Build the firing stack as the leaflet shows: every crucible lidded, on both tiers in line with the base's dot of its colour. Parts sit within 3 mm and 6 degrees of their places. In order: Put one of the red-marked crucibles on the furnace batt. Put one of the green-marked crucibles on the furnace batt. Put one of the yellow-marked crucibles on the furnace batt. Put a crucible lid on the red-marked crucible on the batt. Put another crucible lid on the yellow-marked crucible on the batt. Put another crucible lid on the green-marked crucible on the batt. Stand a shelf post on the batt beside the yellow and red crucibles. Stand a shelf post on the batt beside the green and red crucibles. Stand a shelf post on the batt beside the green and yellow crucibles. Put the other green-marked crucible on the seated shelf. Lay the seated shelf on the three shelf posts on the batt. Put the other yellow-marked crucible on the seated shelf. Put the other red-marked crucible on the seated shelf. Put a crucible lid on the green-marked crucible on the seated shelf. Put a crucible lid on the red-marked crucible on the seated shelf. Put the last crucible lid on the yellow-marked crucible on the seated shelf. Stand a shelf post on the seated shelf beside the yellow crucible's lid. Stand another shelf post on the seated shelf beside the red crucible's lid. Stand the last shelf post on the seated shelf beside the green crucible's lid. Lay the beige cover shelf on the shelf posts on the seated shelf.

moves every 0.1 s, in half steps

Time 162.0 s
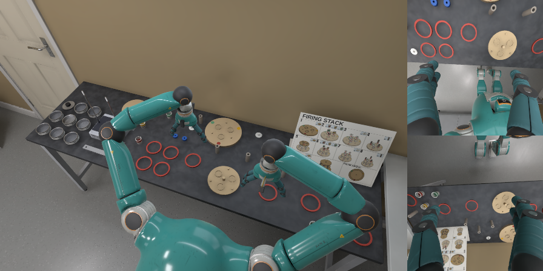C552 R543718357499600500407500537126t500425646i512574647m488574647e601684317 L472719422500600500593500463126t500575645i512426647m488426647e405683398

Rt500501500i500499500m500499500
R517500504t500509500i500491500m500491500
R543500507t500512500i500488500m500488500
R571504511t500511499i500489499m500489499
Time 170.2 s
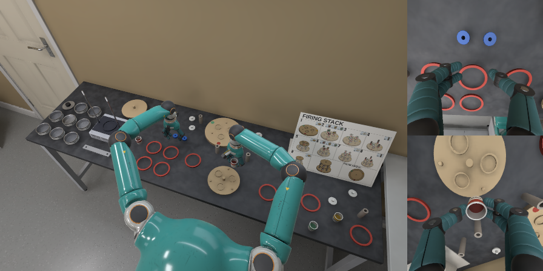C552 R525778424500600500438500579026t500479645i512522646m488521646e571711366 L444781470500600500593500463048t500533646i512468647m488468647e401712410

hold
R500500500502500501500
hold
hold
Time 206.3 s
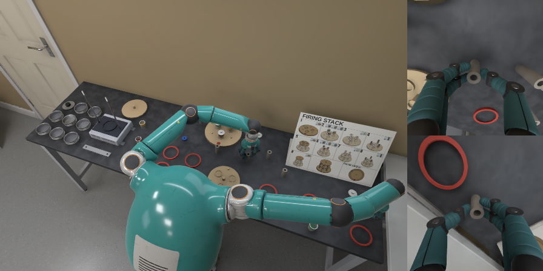C552 R667789359500600500447500585014t500485645i512516647m488515647e600714330 L545788441499600500599501514015t500516645i512484646m488485647e473713447

R496458505500498500500m500495498 L499458502
R479444519500488500500 L487442513
R458440536500476500500e491494470 L474434525
R440448552500468500500e490498468 L456440544
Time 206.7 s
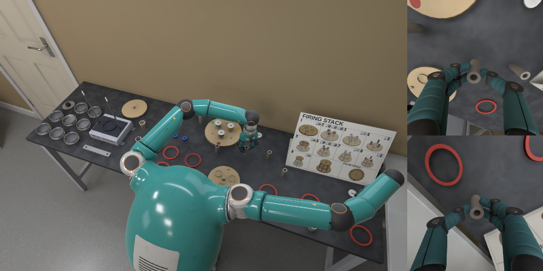C552 R661777364500600500437500578014t500485645i512516647m488515647e598712326 L541775445500600500599500514015t500516646i512485647m488485647e469706449

R429462566500464500500e492502475 L442452556
R422474571499464502500e494498488 L436464564m500505498
R421478572499464502500e498496499 L433474567
R419486571499464502500 L432484568t500495498i500503498
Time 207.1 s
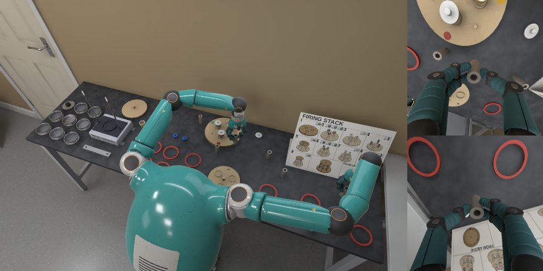C552 R644771380501600499418501558014t500485645i512516647m488515647e597712322 L527768459500600500599500514014t500516646i512485647m488485647e455700457

R418488575502464501500 L431490570e435488530
R420492574502464501500 L429496569
R420494574502464501500 L429498569i500502499
R420498574499464502500 L431504570
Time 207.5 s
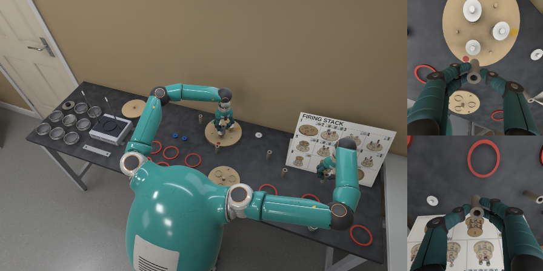C552 R626770396501600500406501533014t500485645i512516647m488515647e598711326 L511767474500600500599500514014t500516645i512485646m488485647e440699464

R420500574499464502500 L432510568m500506498
R421500572502464501500 L438526561
R427500565502468501500 L448542551t500495498
R440500555500474500500 L466550532
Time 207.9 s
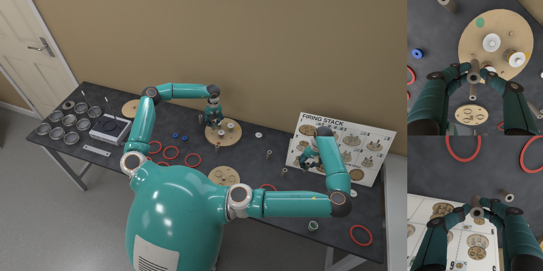C552 R610770412501600500400501508014t500485645i512516647m488515647e601711337 L499774487500600500599500514014t500516645i512485646m488485647e429703468

R453500542500480500500 L483548517
R474500523502488501500 L495530506
R492500507
L500500497
